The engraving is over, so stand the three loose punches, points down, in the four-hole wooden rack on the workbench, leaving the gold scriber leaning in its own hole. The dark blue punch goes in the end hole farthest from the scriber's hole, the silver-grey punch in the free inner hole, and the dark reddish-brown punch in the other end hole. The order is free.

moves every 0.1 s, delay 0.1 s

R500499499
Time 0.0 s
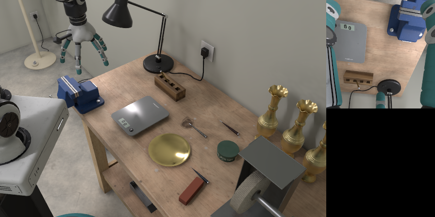C543 R426666501500600500511500599158t500410647i585472647m553573647r447573647l415472647e397555415

Ri502499499l498499499
Ri510497495l490497495
Ri519494490l481494490
Ri518494489l482494489
Ri517495487l483495487
hold
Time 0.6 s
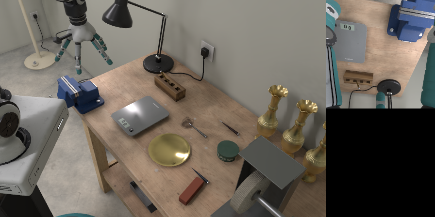C543 R426666501500600500511500599158t500410647i605466636m553573647r447573647l395466636e397555415

Ri509497492l491497492
hold
Ri504498496l496498496
R505501494500501500500t500504500m498497500r502497500
R512504488500502500500t500507500m496494500r504494500
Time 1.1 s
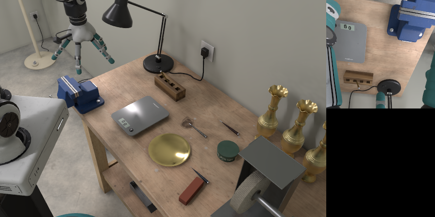C543 R427667500500600500511500599158t500411647i612463630m552572647r448572647l388463630e398555415

R523508479500504500500t500510500m494492500r506492500
R534512470500508500500t500510500m494492500r506492500
R542514464500510500500t500508500m494492500r506492500
R546516460500511500500t500506500m494492500r506492500
R547518458500511499500t500505500m494491500r506491500
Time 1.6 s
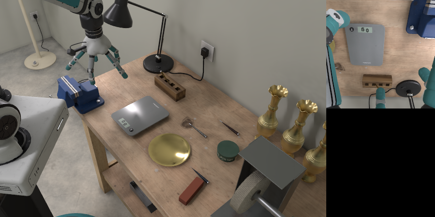C543 R444673487499600500524500597133t500425647i612463629m544560647r456560647l388463629e401555412

R548518458500511499500t500506500m494491500r506491500
R548518458500510499500t500507500m493491500r506491500
R548518458499510499500t500507500m493491500r507491500
R548518458499511499500t500508500m493491500r507491500
R548518458500511499500t500508500m493491500r507491500
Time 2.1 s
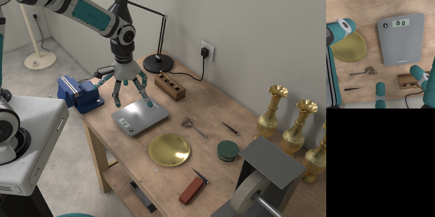C543 R474684462499600500545500589101t500436647i612463629m533545647r467545647l388463629e413557411

R548518458500510499500t500508500m493491500r507491500
R547518458499510499500t500508500m493491500r507491500
R548518458499511499500t500509500m493491500r507491500
R548519458499511499500t500510500m493490500r507490500
R548519458499511499500t500510500m493490500r507490500
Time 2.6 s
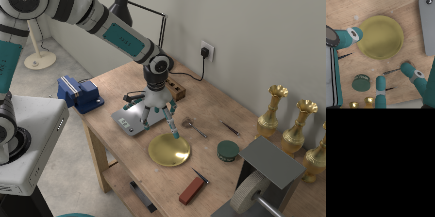C543 R498694442499600500561500579072t500449647i612463629m524533647r476533647l388463629e427562409

R547519459500511499500t500510499m493490499r507490499
R545518461500510499500t500511499m493491499r507491499
R541517464499510499500t500511500m494491500r507491500
R533514470499508499500t500511500m497496500r503496500
R524511478500505499500t500511500m497496500r503496500
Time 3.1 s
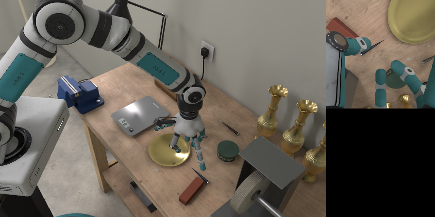C543 R525705420499600500576501565036t500467647i612463629m513519647r487519647l388463629e449576403

R513507488t500511500
R504503495t500501499m499498499r501498499
Rt500509495i498501502m494491495r506491495l502501502
Rt500502500i501500500m500499500r500499500l499500500
hold
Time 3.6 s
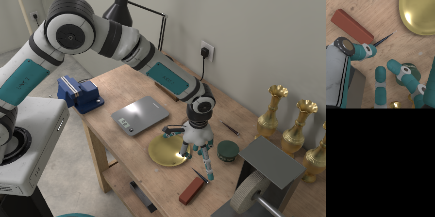C543 R529707417500600500577500564018t500480644i612463630m509513644r491513644l388463630e452579402

Rt500500502
Rt500504498i499500500m498497498r502497498l501500500
R498498499t500514492i497501502m492489493r508489493l503501502
Rt500500501i501500499m500501500r501500500l499500499
R498498499t500503499i502500498m498498499r502498499l498500498
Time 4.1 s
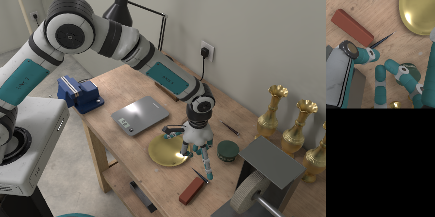C543 R528707417500600500577500564008t500487642i608465634m507509643r493509643l392465634e452578402

Rt500493505i507498494m504507504r495507504l493498494
Ri504499496r496505503l496499496
hold
R499504499i504499496l496499496e500505501
R499511499i502499498l498499498e500513501
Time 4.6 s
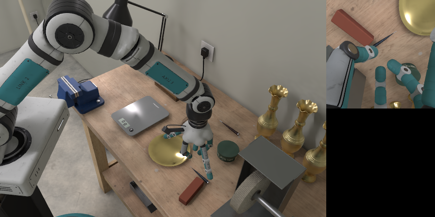C543 R528707417500600500577500564023t500480647i609465633m511516646r488516647l391465633e452579402

R499519499e501520501
R499524499i502499497l498499498e502523501
R499524499i504499496l496499496e502523501
R499520499i504499496e501521501
R499518499i504499496e500520501
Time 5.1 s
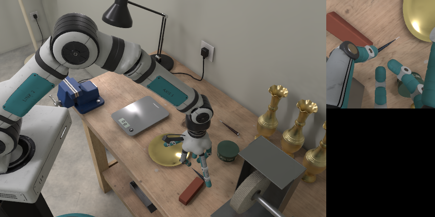C543 R528720417500600500577500564023t500480647i609465633m511516647r488516647l390465632e452591402

R499518499e500520501
R499518499e500520501
R499517499e500520501
R499514499e498518500
Re498511500
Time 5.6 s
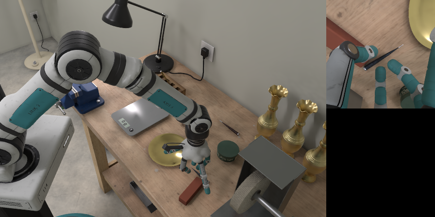C543 R528729417500600500577500564023t500480647i609465633m511516647r488516647l390465632e452599402

hold
hold
hold
R499500500
R499500500
R502503501500501499500
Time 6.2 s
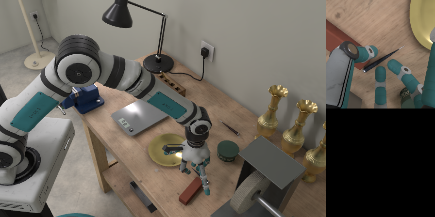C543 R528730417500600500577500564023t500480647i609465633m511516647r488516647l390465632e452602402

R507506503
R512511506
R514514507499501500500
R509515505
R503513502
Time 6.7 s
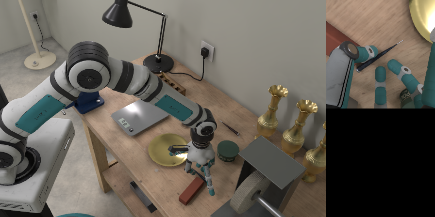C543 R534737420500600499578501562024t500480647i609465633m511516647r488516647l390465632e457609404

R500510499
R499508499
R499505499
Rt500502500m500499500r501499500l497499497
Rt500505500m498496500r503496500
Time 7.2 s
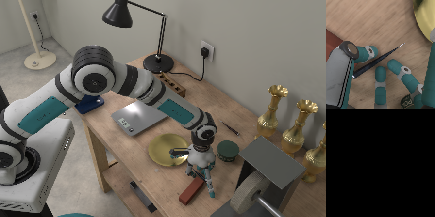C543 R535740420500600499578500562023t500480647i609465633m511516647r488516647l390465632e459611405

Rm497496500
Rt500506500m497496500r503496500
Rt500505500m497496500r503496500
Rt500505500m497496500r503496500
Rt500505500m497496500r503496500
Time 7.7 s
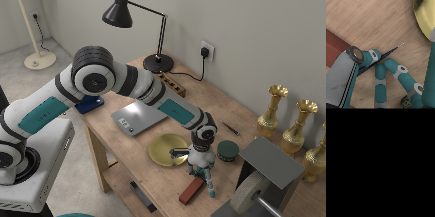C543 R535740420500600499578500562008t500488647i609465633m508510647r493510647l390465632e459611405

Rt500505500m497496500r503496500
Rm496496500r504495501
R497503499t500500499m495495502r501500499
R497503499500496501500t500504498i503499497m496497499r502498498l498499498
R496504499500491501500t500504498i502499498m498500497r503498497l499499499
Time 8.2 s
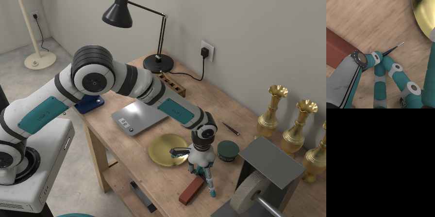C543 R535739420501600500578499563001t500491647i609465633m505505650r493507648l390465632e459611405

R496504499500485500500i501499499l500499500
R496503499500479500500t500501499m499500497
R497502500500474501500t500501499i501500499l501501501
R497502501500471501500
R496502501500470500500t500501500
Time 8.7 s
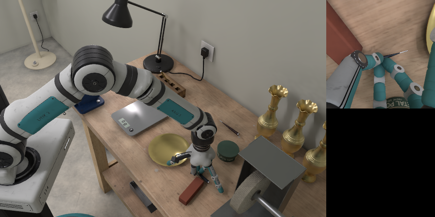C543 R535740420500600500544500590001t500493646i607465634m505508647r492506647l391465633e459611405

R496501501499470500500
R496501501499470501500i502499498l501500501
R496502501500470501500t500502499
R497502500500470500500
R496502500500470500500l500500499
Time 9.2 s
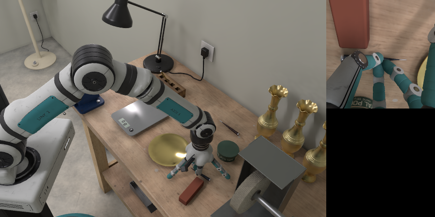C543 R534740421501600500490501599002t500493646i606466635m502511647r491505647l392465634e458610405

R496502500500472501500
R496502500500475501500
R497502499500480500500
R497502499500485500500i504499497m501495498
R497502499500491501500t500499500m502497499r503502499l493498494
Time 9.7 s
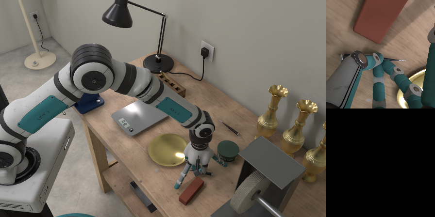C543 R533740422501600500450501587003t500493646i607465635m502511647r491505647l396466637e458610405

Rt500493500i504499497m505501499r500506499
R497502499500499500500t500488501i504499496m508505500r497510500
R498501499t500488501m508505500r497510500l494498494
Rt500490501i504499496m508505501l496499496
Rt500492501i502499498m507504501r498505501l496499496
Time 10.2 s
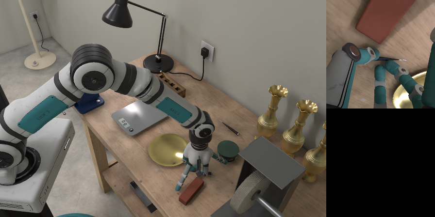C543 R533740422501600500447501585018t500483646i609465633m508515646r490513646l390465632e458610405

Rm506503501r498504501
Ri502499497
R498496498t500500499i503499497m501500500r500501500l497499497
R498490499t500502500i502499498m499499500r501499500l499499499
R500483505i501500499m498499500l500499500
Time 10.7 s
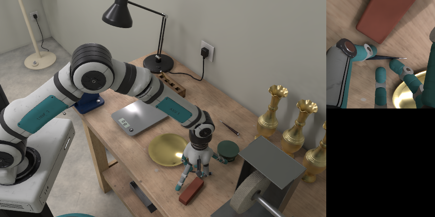C543 R533739422501600500447501585026t500478646i609465633m513517646r488516646l390465632e457609405

R502479513t500499501i504499496m500501501r499500501l497499497
R503480518t500499500m500501500r499500500l497499497
R503485518t500502499i504499496m499499499r501499499l498500498
R502491511t500501500i505498496m499500500r500501500l498499498
Rr501500500
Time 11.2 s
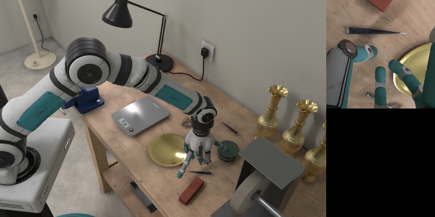C543 R535730430500600499447501585024t500480646i609465633m512516646r489516646l390464632e455607408

Rt500501500i502499498m499499500r501499500l499500499
R499499499i498501502l501500500
Ri496501503
Rt500493502i497501502m504505502r496505502l498499498
Rt500475507i500500499m515521507r485521507
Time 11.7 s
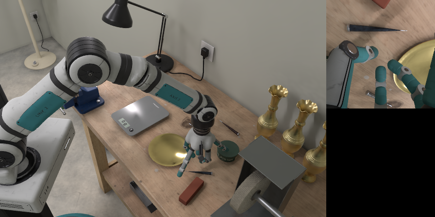C543 R535730430500600500447501585024t500479646i608465633m512517646r489516646l394465635e455607408

Rt500449506i504499497m527536506r472537506
Rt500445500i504499497m533545500r467545500
Rt500459494i503499497l496499496
Rt500478494m516522494r483523494
Ri503499497m508512495r491513495
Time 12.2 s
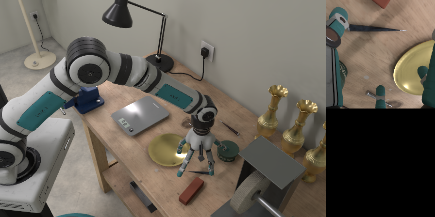C543 R535730430500600500447501585150t500414648i610464632m548566650r452566650l392465633e455607408

Rt500496498i502499498
hold
Rt500502500i502499498m500500499r500500499l495499496
R500496502500503500500t500509500m498496500r503496500
R500492505500507500500t500512500i503499497m496494500r505493500
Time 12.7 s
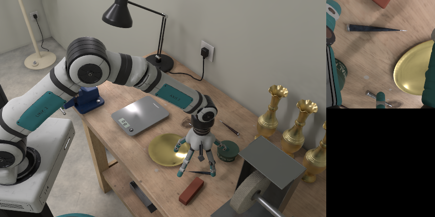C543 R535730430500600500448500585158t500412647i610464632m552572647r448572646l391465633e455607408

R500493508500512500500t500511500m495492500r505492500l497499497
R501495510500515500500t500508500m494492500r506492500
R501498510500516500500t500506500m494492500r506492500
R501498510500517500500t500504500m494492500r506492500
R501499511501517500500t500504500m494491500r506491500
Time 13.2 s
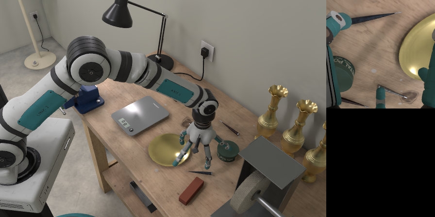C543 R536728436500600499475501597128t500428647i611464631m542558647r458558647l389464631e455608411

R501499511501517499500t500505500m493491500r507491500
R502499511500517499500t500507500m493491500r507491500
R502500511500517500500t500507500m493491500r507491500
R501501511500516500500t500508500m493491500r507491500
R501500511500516500500t500508500m493490500r507490500
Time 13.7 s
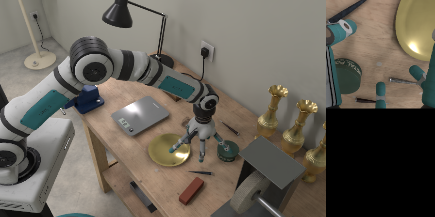C543 R537728442500600499504501600101t500437647i611464631m533546647r467546647l389464631e455610413

R501500511501517500500t500508500m493490499r507490499
R501501511501517500500t500508500m493490495r507490495
R501501511500516500500t500509500m493491491r506491491
R501501511500516499500t500510499m494491488r506491488
R501501511500517499500t500510496m494492491r506492491
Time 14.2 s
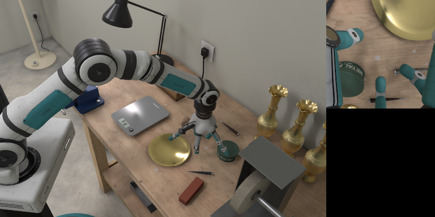C543 R538729449500600500535500593067t500450647i611464631m522530640r478530640l389464631e457613417

R501501511500517500500t500511492m494492495r506492495
R501502511501517500500t500511489m494492498r506492498
R501502511501516500500t500510490m497495499r503495499
R501502511500516500500t500510494m498497500r502497500
R501502511500517500500t500509497
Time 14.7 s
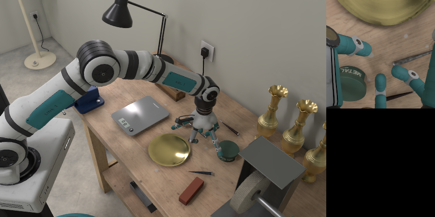C543 R539731456500600500566500575036t500469633i611464631m514520633r486519632l389464631e458617421

R501502510500517499500t500507499
R501502510500516499500t500497501i501500499m498497498r502497498l499499499
R501503509501514500500t500498501i503499497m500499500r501500500l498499497
R501504508501511500500t500503500i503499497l498499498
R500503504500507500500t500505499r499501501
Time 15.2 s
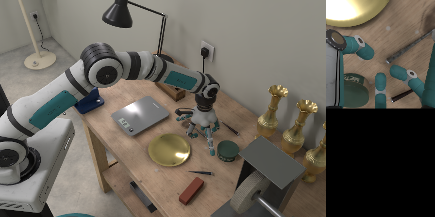C543 R540733462500600500585500553031t500474633i611464631m513518633r487518632l389464631e459621423

Rm500501500l497499497
Rl499500499
hold
R499499500l499500499
R502504505
R506509511500501500500
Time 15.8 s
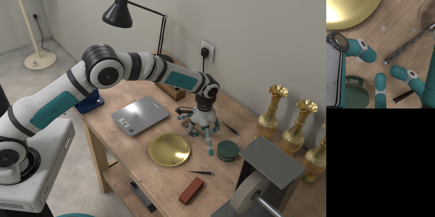C543 R541734463500600500586500551030t500477633i612464630m513519633r486518633l389464631e460623424

R508514513
R506517511
R503516505
R500512501
R499506499
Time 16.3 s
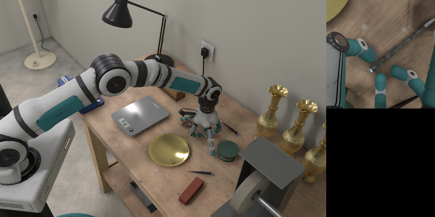C543 R544743468500600499586501550030t500477633i612464630m513519633r486518633l389464631e463633428

hold
hold
R499499499t500503500i501500499m498498500r502498500
Rt500505500m497496500r503496500
Rt500505500m497496500r503496500
Rt500505500m497496500r503496500
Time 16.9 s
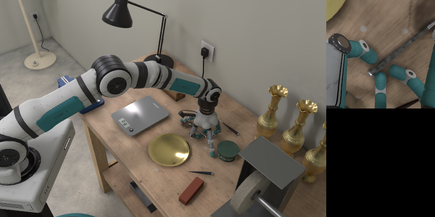C543 R544744468500600499586500550022t500481633i611464631m511516633r489515633l389464631e463633428

Rt500505500m497496500r503496500
Rt500505500m497496500r503496500
Rt500505500m497496500r503496500
Rt500499500m497495500
Rt500499500m497495500r500500499
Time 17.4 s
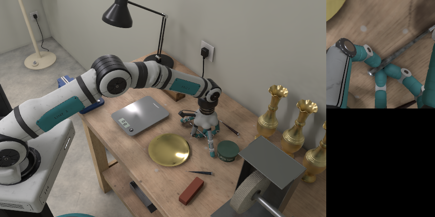C543 R544744468500600500586500551010t500487633i611464631m507510633r492511634l389464631e463633428

Rm497495499
Rt500504498i501499499m499499498r502497498l499500499
Ri499500501l501500501
Ri498501502l502501502
Ri497501503l503501502
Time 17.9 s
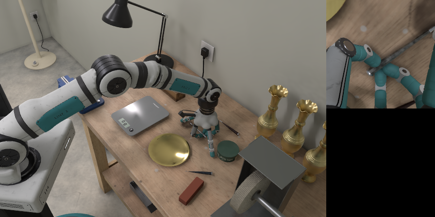C543 R544744468500600499586500550008t500487633i610464631m507509633r493510633l390465632e463633428

hold
hold
R499495499i498501501l505501504
R499490500
R498485503500500498500i498501502
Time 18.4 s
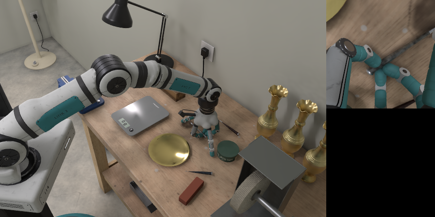C543 R544742468500600500586500550008t500487633i606466635m507509633r493510633l396466637e463632427

R497482508499498497500i496501503l501501501
R496478516497495494500
R494474526495492490500i499500501l499500499
R492469536493489487500i499500501
R491466543491487485500i499500500l500499500
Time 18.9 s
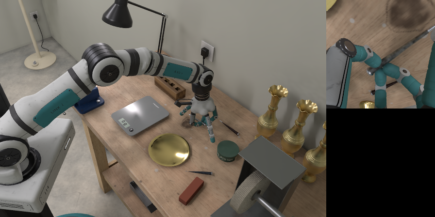C543 R542730480515599493579492561008t500487633i604466637m507509633r493510633l397467637e455623433

R491466546490486484500i502499498l502500501
R491469546489486484500i501500499l501500501
R491473541489488485500i499501501
R492479535490490487500
R494485526492492491500l498500499
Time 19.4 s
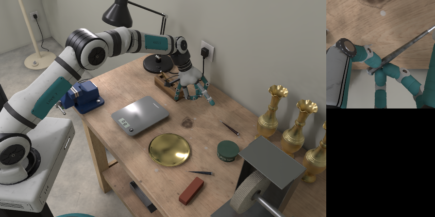C543 R538714503545587482558486580008t500487633i602467638m507509633r493510633l397466638e443622446

R496491518495495494500l497499498
R498495509498498496500l497499497
R498499502499499499500
Rl499500499
Rl503501502
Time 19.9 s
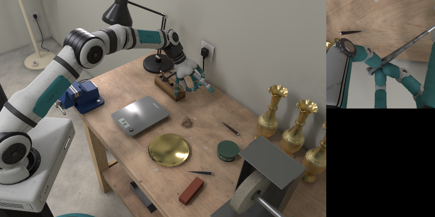C543 R538712509551584480554487584008t500487633i602467638m507509633r493510633l395466635e442624449

Rl504501503
hold
R498498498
hold
hold
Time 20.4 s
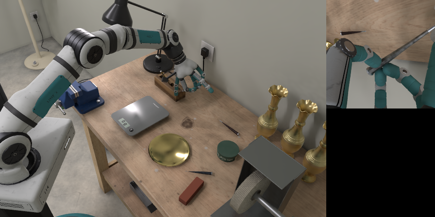C543 R538712508551584480554487583008t500487633i602467638m507509633r493510633l398467638e442623449

hold
R497507500
R495516501
R494523502
R494524503
R494520503
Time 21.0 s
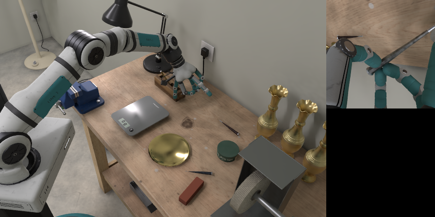C543 R536720509551584480554487583008t500487633i602467638m507509633r493510633l398467638e442628451

R494511503
R494502504501500501500
R494494504502500503500
R494491503502500505500
R495491502502500505500
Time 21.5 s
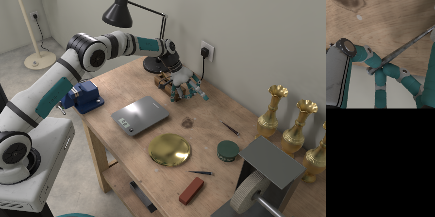C543 R534724512549585481554488583008t500487633i602467639m507509633r493510633l398467638e442629452

R496493502502500505500
R495493502502500506500
R495493501502500506500t500501500m498498498
R495493501502500505500
R495493502502501505500
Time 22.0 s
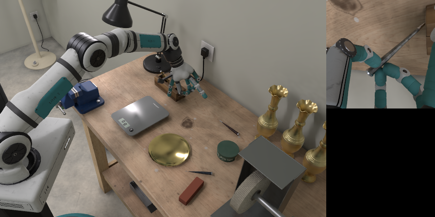C543 R531721513539591484555491583007t500487633i602467639m507508632r493509633l398467638e443628451

R495493502502501505500t500502499
R495494502502500506500
R495493502502500506500
R495494502502500505500
R494494502502500505500
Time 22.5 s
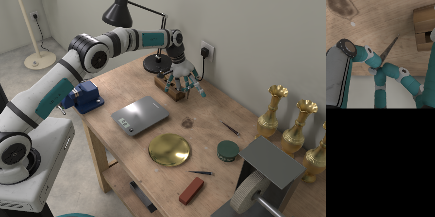C543 R529718515530595487557494582007t500488633i602467639m506508632r493509633l398467638e444629450

R494494502502500505500
R494494502502501505500
R494495502502501505500
R495495502502500506500r502498498
R495495502502500506500
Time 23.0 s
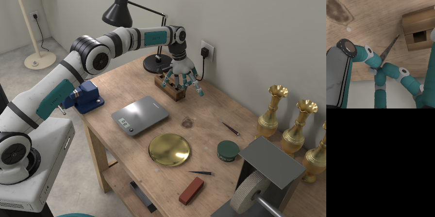C543 R526716517520597490558496582007t500488633i602467639m506508632r493509633l398467638e445631450

R494496502502500505500
R493496503502500505500
R493495503502500505500
R492490505501499503500
R491484507501496502500
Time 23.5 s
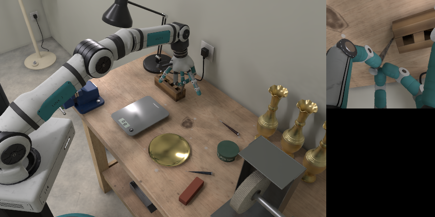C543 R523714519509599494558500582007t500488633i602467639m506508632r493509633l398467638e446634451

R490479511501491501500
R490478512501487500500
R491479513502484500500
R492480513502483500500
R492481513501483500500
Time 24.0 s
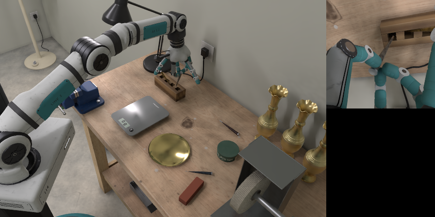C543 R518703526509600498538498592007t500488633i602467639m506508632r492510633l398467638e444632452

R493483513501483500500
R493486513502483500500
R493488512502483499500
R493489512502483499500
R493490512502483499500
